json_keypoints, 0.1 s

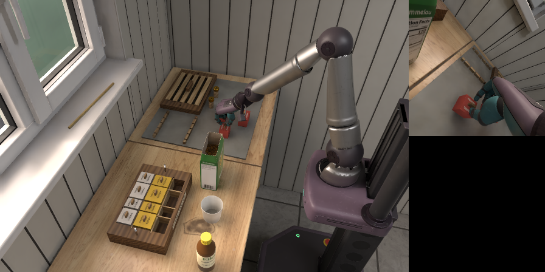R 504 -195 77, 0 -21 -98, 100 0 0, 8, tips 15 31 125, 15 64 126, 7 44 74, -10 40 66, -22 39 60. Base. Camera 284 886 1052, 20 -70 -69, -96 -27 -1
{"arm": {"points": [504.0, -169.9, 194.3, 490.0, -194.9, 76.9, 517.7, -194.8, 76.9], "thumb": [15.0, 31.1, 124.5], "index": [15.1, 64.0, 125.9], "middle": [6.7, 43.5, 74.0], "ring": [-9.8, 40.3, 65.7], "little": [-21.6, 39.1, 59.7]}, "base": [0.0, 0.0, 0.000]}

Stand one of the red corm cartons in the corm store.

{"arm": {"points": [503.7, -169.2, 186.3, 489.8, -194.2, 68.9, 517.6, -194.1, 68.9], "thumb": [15.0, 30.9, 124.6], "index": [15.3, 63.4, 125.6], "middle": [6.5, 43.5, 73.6], "ring": [-9.8, 40.2, 65.4], "little": [-21.4, 39.2, 59.7]}, "base": [0.0, -0.1, 0.000]}
